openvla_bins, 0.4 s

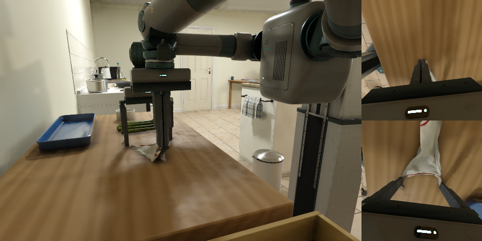R -102 59 685, 2 97 24, -94 10 -33, 127. L -43 47 510, 1 97 24, -94 9 -32, 2. Base. Camera 235, -2 -97 -24

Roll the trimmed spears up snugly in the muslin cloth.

128 128 128 128 128 128 254 113 118 124 127 132 130 3 128 128 128
